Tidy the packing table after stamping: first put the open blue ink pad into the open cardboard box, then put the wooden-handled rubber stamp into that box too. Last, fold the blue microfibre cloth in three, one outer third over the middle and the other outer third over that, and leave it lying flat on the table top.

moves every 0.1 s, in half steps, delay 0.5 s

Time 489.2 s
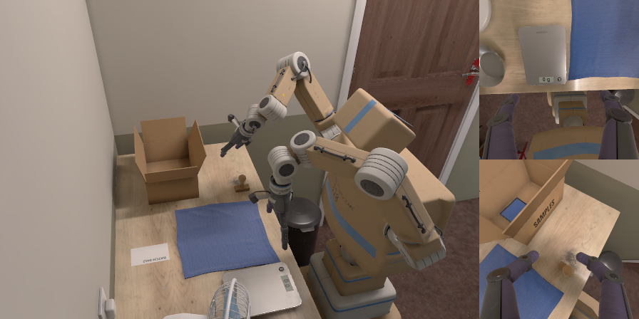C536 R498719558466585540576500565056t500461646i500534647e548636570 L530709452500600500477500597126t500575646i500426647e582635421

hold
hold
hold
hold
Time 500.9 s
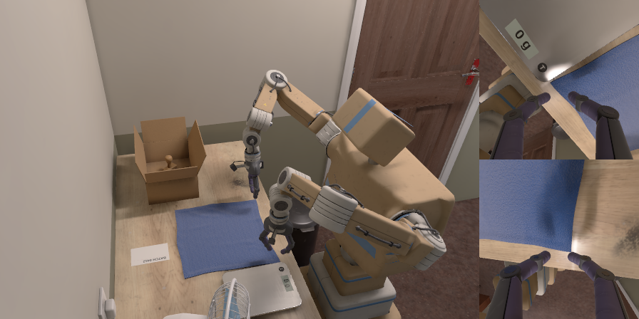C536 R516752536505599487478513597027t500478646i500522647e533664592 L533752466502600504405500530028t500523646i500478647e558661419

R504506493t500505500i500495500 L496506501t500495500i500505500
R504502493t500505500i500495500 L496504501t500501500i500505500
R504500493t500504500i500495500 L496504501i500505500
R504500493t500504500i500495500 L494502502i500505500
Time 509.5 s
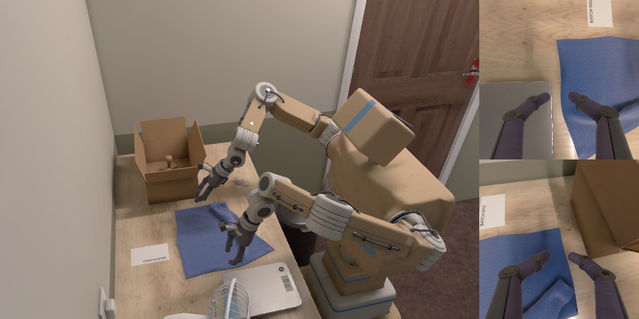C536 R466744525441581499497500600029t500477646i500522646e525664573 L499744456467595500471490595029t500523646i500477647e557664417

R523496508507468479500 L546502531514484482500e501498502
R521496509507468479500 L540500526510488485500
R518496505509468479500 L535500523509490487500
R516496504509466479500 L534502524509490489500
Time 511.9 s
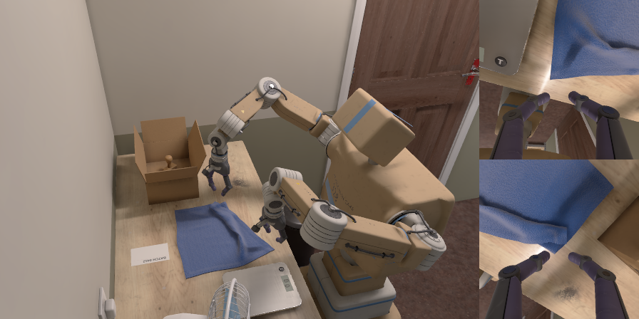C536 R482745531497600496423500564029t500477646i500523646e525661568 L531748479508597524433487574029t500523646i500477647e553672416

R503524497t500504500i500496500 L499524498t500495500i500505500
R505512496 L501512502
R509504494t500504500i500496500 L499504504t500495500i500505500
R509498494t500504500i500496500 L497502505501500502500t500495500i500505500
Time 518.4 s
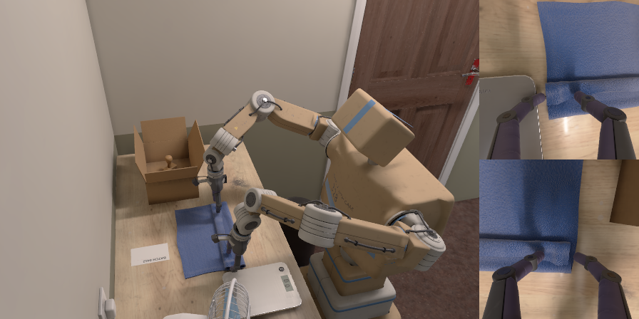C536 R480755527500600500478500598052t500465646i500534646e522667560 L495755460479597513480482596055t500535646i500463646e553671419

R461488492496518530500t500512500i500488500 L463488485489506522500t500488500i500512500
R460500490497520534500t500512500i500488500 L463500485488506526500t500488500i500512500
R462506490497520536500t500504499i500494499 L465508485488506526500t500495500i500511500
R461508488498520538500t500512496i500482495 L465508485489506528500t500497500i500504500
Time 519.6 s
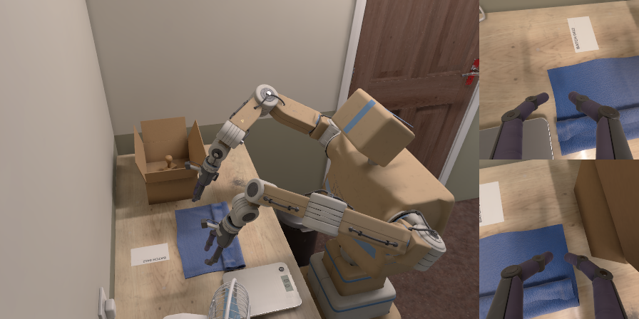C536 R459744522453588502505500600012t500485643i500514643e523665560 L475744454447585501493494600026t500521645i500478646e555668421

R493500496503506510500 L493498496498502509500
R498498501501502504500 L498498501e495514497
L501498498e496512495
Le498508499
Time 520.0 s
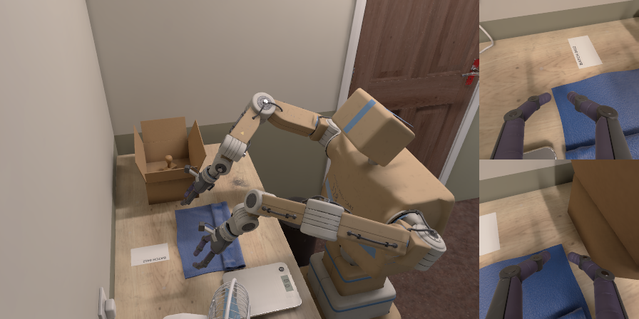C536 R450746521435575512518500598027t500478646i500522647e521670553 L467746451433574499497499600027t500522646i500479647e553672418

R504498499
hold
hold
hold
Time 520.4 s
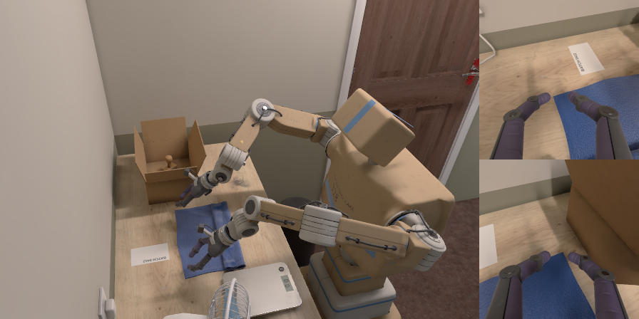C536 R448746520431571515522500598027t500478646i500522647e520672551 L465746450429571499499500600028t500523646i500478647e553673417

hold
L502496501
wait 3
R521496502499496498500t500505500i500495500 L520498505501500496500t500495500i500505500
R543496505498492494500 L539498514502502491500
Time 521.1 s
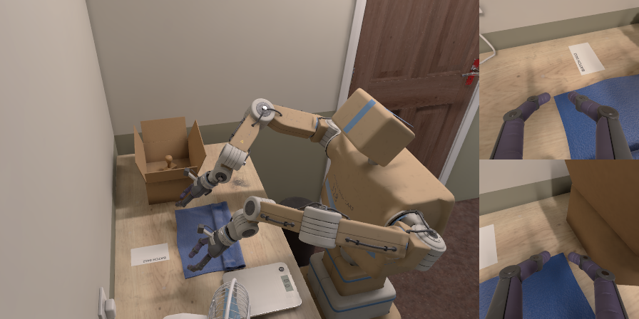C536 R448746520431571515521500598027t500478646i500522647e520672551 L465746450429571499499500600028t500523646i500478647e553673417

R572496507498488486500t500505500i500495500 L565496526504502484500t500495500i500505500
R592498510499484480500t500505500i500495500 L583498529507502479500t500495500i500505500
R605500511498482478500t500505500i500495500 L594498534508502477500t500495500i500505500
R611500511498480476500t500505500i500495500 L601500537510504475500t500495500i500505500
R613500511499480475500t500505500i500495500 L602500539509504473500t500495500i500505500
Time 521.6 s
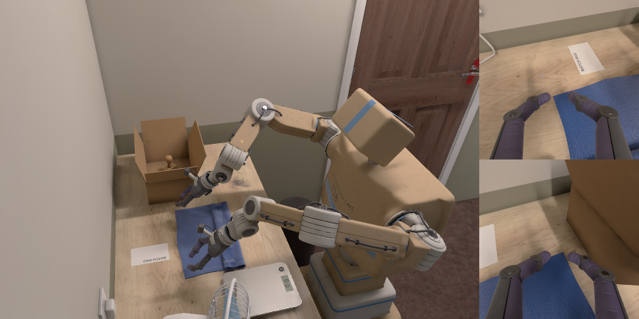C536 R450746520432572514520500598023t500480646i500520647e521670554 L467746451431572500499499600023t500520646i500480647e553672417

R608502510499480475500t500505500i500495500e515484541 L597502536509502473500t500495500i500505500
R587520507501484479500t500505500i500494500e507496527 L578520528506502478500t500495500i500505500
R561538504502488485500t500505500i500494500 L553540519504502484500t500495500i500505500
R530548502502494491500t500502499i500495498 L525548510t500499499i500502499
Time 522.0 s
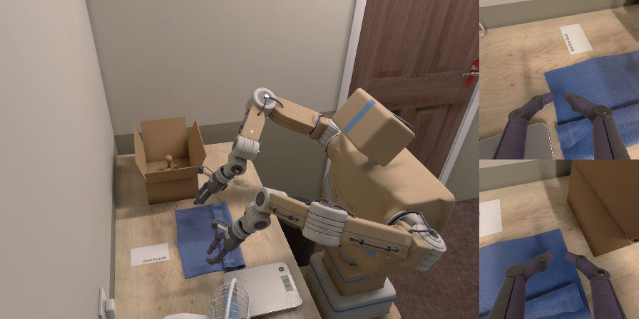C536 R469747522440580505508500600011t500487646i500514647e523665566 L484747458441581505501495600011t500514646i500486647e555666414

R508544498t500511495i500483492 L507542502501500496500t500492496i500512494
R497532497t500506498i500490496 L498532499t500482490i500526485
R489516497t500504499i500495498 L488516495t500480489i500529483
R479502493t500507497i500489495 L479504493
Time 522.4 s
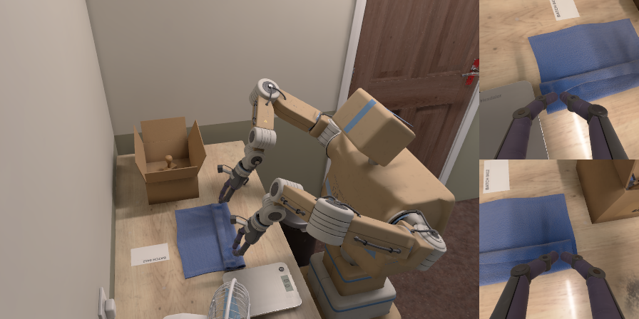C536 R489750524452588497495500600000t500493646i500508647e525664572 L502750465455589510502489599000t500508646i500492647e556666414

R471498491t500517491i500475486 L469498492t500474483i500537473
R462494490t500525484i500464474 L462496490
R458494489t500525484i500464474 L459494488
R457494487 L458494489
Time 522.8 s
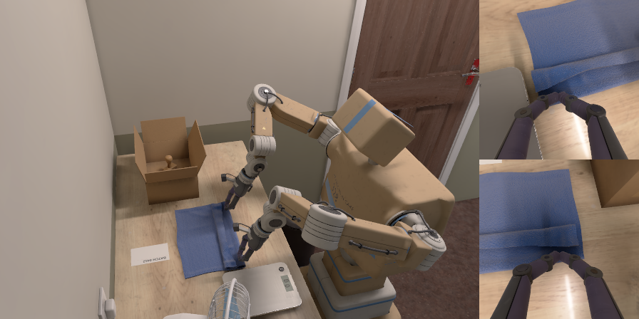C536 R490758524455589497493500600000t500494646i500506647e522669571 L503758466458590511501489599000t500505645i500494646e554671414

R457494487i500465475 L458494489t500475484i500536474
R458494489t500514491i500475484 L457494487501500502500t500484490i500526483
R460490490t500496498i500498496 L459490488t500503498i500503496
R469474492t500484501i500514500 L469474492t500516501i500486501
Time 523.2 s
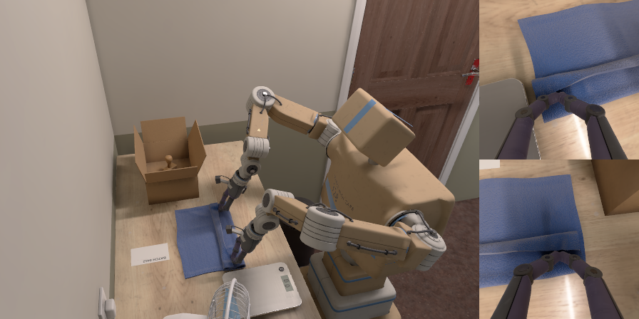C536 R483758522455589497494500600000t500496645i500505646e522670570 L496759464458590511501489599000t500504645i500495646e553673415

R482456496t500484501i500517501 L483458492t500516502i500483502
R498446509500496506500 L503448489496498509500
R512450522499492513500 L521450484492496517500
R518462526497490513500e518478545 L529462484490498517500t500502500i500497500
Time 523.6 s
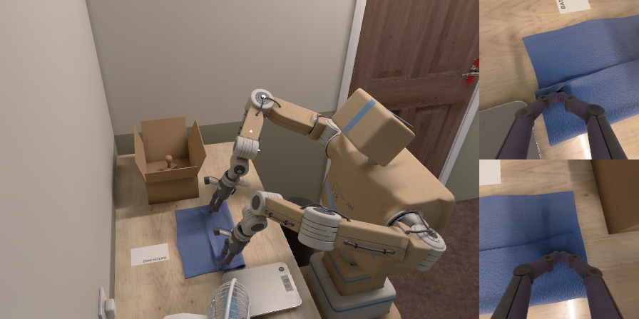C536 R473758520455589497494500600000t500495645i500505646e521672567 L486758462458590511501488599000t500505645i500495645e552675418

R515474523499492511500e514486538 L523476485491498513500
R508486514 L514488490496498507500
R504494505501498502500 L507494494
hold
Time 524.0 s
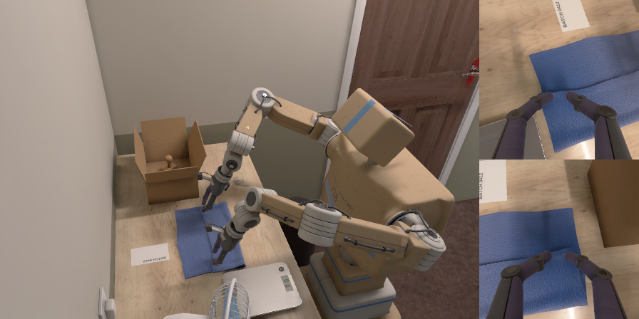C536 R470750521453588496492500600025t500478646i500520646e523667571 L484750460454589509501490600025t500521646i500480647e554669417

hold
hold
R499510498500498500500 L499510498498500501500
R495524497500496500500 L496524495496498501500
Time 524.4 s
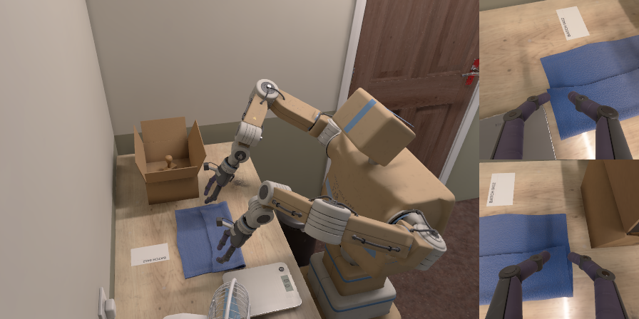C536 R472746525448585493487500599027t500478646i500522646e525665576 L487746457447585504500495600028t500522646i500478647e556666414

R493538498501494502500 L494538493494498502500
R493542498499494502500 L492544494494498502500
R495540497 L495542495
R498536499500496500500 L496536495496500501500
R499528498 L501528496
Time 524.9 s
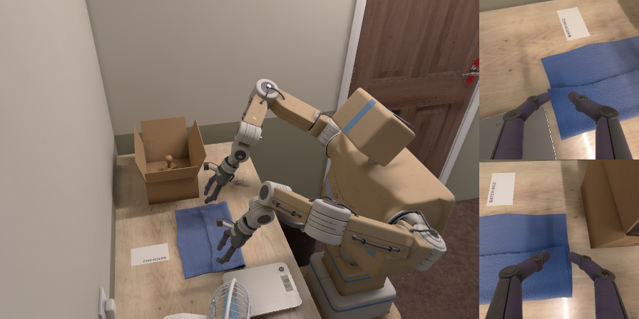C536 R472747525448585492486500599028t500478646i500522646e524667576 L487747457447585504500496600028t500523646i500478647e555667416

R502522499t500504500i500495500 L502524499t500494500i500505500
R503512495 L502512501
R504502493t500504500i500495500 L503504503t500494500i500505500
R504498491t500504500i500495500 L504498505t500494500i500505500
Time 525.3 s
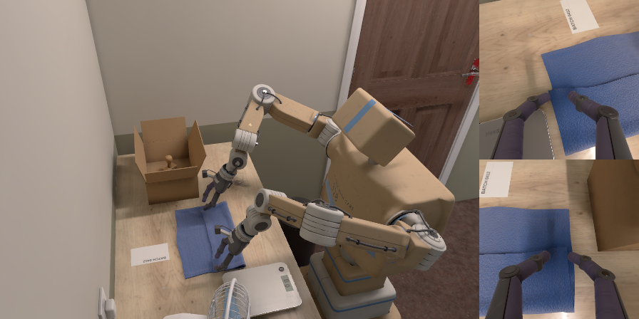C536 R470756525447585490483500598028t500478646i500522646e522673577 L485756456447585500499499600028t500523646i500478647e553673418

R504498491t500504500i500495500 L502498506t500494500i500505500
R504498491t500504500i500495500 L502498506t500494500i500505500
R504496491t500504501i500495500 L504498505t500494500i500506500
R504496491t500504501i500495500 L504498505t500494500i500506500
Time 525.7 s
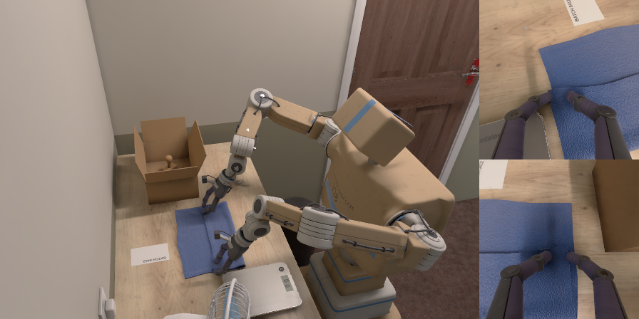C536 R469761524448585490481500598021t500481646i500518647e521675576 L484761456446584500499500600020t500518646i500482647e552675419

R504498493t500504500i500494500 L502498506t500493499i500507499
R503498495t500506500i500494500 Lt500493499i500508499
R503498497t500506500i500492499 L502500501t500497499i500505498
Ri500494498 Lt500487493i500521490
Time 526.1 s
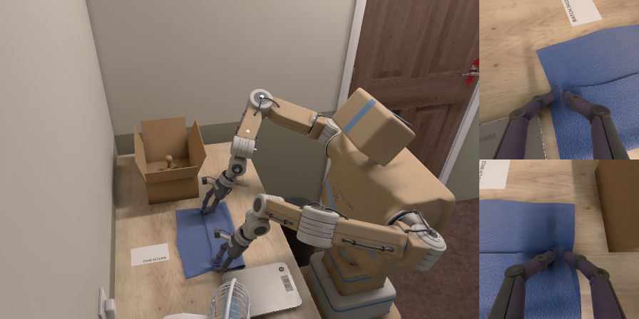C536 R470761523448585490481500598011t500486646i500513647e521675574 L484760458446584500499500600009t500512647i500486647e552676420

Rt500507497i500487495 L504498499t500476486i500536479
R507490502t500518491i500471485 L506490498506500498500t500470481i500544470
R512480505501500498500t500526484i500460474 L510480499510502497500
R521472509501500496500t500528483i500458471 L519472501513504494500
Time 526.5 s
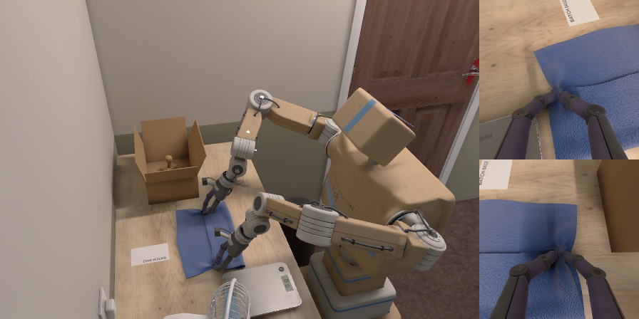C536 R470761522448585490482500598005t500490647i500512648e521675574 L484760459446584500499500600004t500508647i500487649e552676421

R528468513502500493500 L528468505513504494500
R540476516 L541476507510502497500
R548484516e512480515 L548484510
R548490516 L549492512
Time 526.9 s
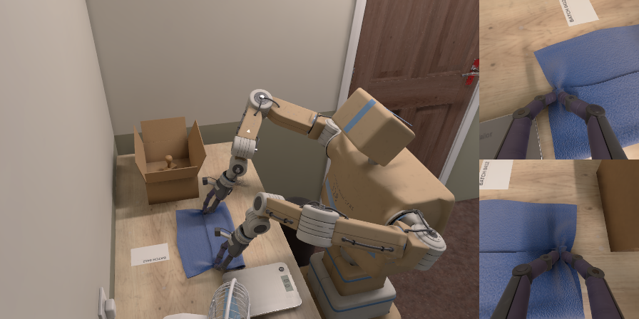C536 R471759522448585490481500598001t500492647i500510648e521674574 L485759459447585502500497600001t500506646i500489648e552675419

R537494513 L538494510
R513502503 L513502503
R488510495 L488512495501500498500
R473516493 L473520491
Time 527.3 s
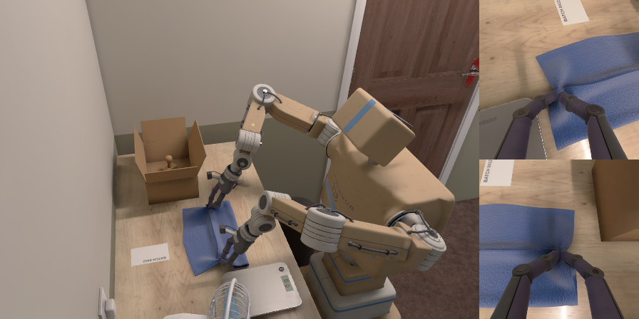C536 R478755525451586490481500598001t500492646i500510648e524670578 L493755461449586509501490600001t500506646i500489648e554671413

R469518492 L468520490
R471518491 L471518491
R475514492t500526484i500459472 L477514492t500472482i500542471
R486506495t500518489i500469481 L486506495t500482488i500532480
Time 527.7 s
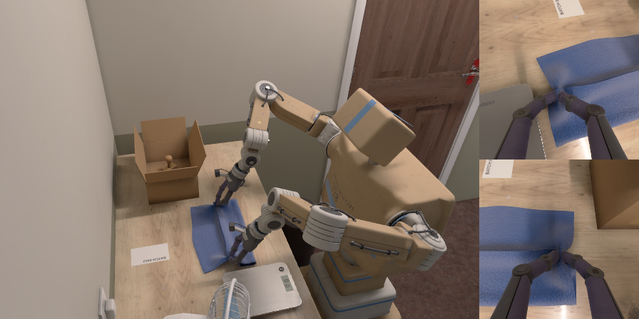C536 R481755526451587491481500598001t500492646i500510648e524669579 L496755462450586509501490599001t500506646i500489648e554671413

Rt500500497i500492494 Lt500501497i500509494
Rt500487499i500510498 Lt500515500i500491499
Rt500485500i500513499 Lt500516501i500488500
Rt500486501i500515500 Lt500515501i500486501
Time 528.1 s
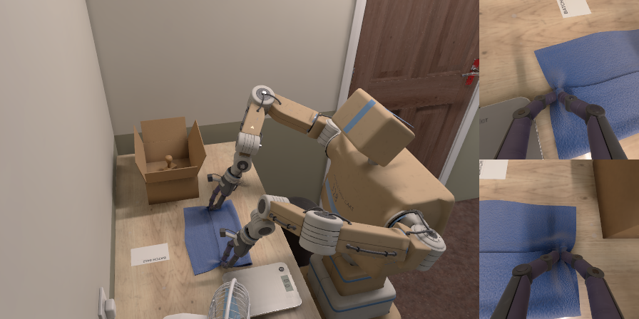C536 R475760525451587491481500598001t500492646i500510648e522673577 L489760461450586509501490599001t500506646i500489648e552675414

Rt500495501i500507501 Lt500505500i500493500
Ri500502500 Li500498500
R502496499t500493500i500507500 Lt500505500i500494500
R499486498t500487500i500512500 L499486498t500512500i500487500
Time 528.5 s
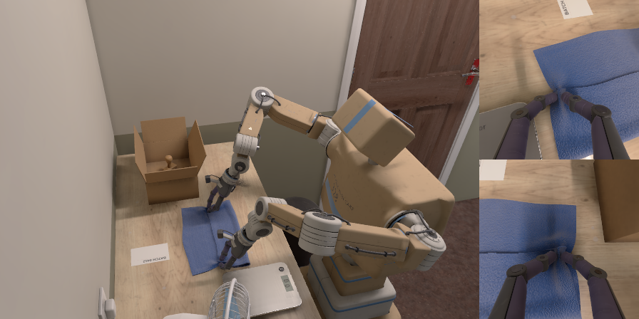C536 R474760525451587491481500598018t500482645i500516646e522673577 L488760461450586509501490599018t500518646i500484646e552675414

R495472497t500487500 L497472497
R495460495t500493500 L495460495
R493452496t500498500 L493454496
R489440497500502500500t500501500 L488442495
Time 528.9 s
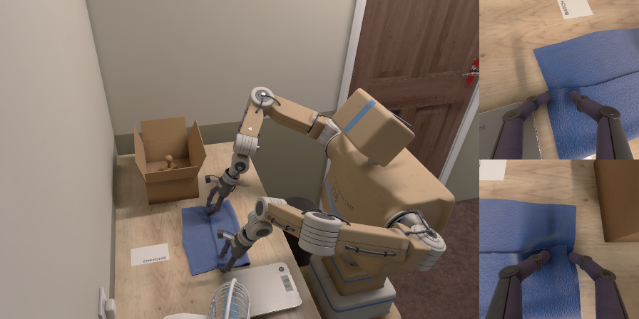C536 R474760525451587491481500598032t500475646i500524646e522673577 L488760461450586509501490599032t500525646i500476647e552675414

R480432495499504502500t500506500i500494500 L481434493499500502500t500494500i500506500
R464448491498514509500t500512500i500488500 L467448486496500509500t500488500i500512500
R449474487498524517500t500512500i500488500 L455472479494498516500t500488500i500512500
R440496485499532521500t500504499i500494499 L449496472491496521500t500497500i500506499
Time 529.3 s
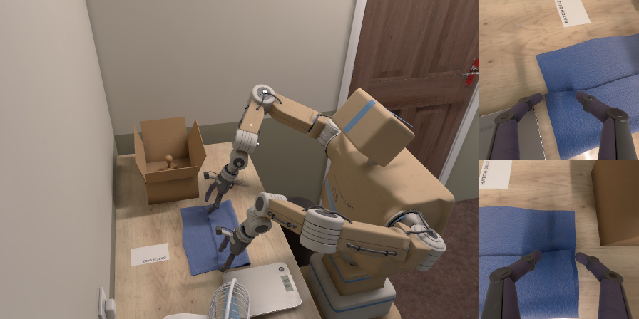C536 R472753524451587491481500598055t500463646i500535647e523670577 L487753460450586509501490599054t500536646i500465647e553672414

R441504487500534523500t500513496i500482494 L451506472492496523500t500488496i500519494
R443508489502534522500t500505499i500494499 L451508474492498523500t500496499i500506498
R447508488502530522500t500510497i500487496 L456508475493498521500t500489497i500515496
R459506488503524518500t500495502i500507503 L466506480494498516500t500504502i500493503
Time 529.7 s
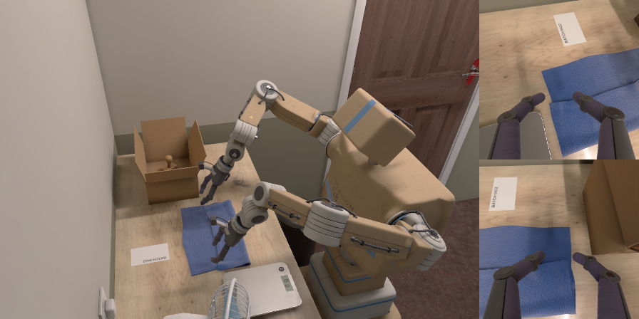C536 R465744523445584494490500600035t500474646i500525647e524666572 L480744457445583507501492600035t500525646i500474647e555668415

R471504493502516514500t500495502 L477502485495498514500t500505502
R489500497502508508500i500509503 L492500492
R498498499 L499498498
hold
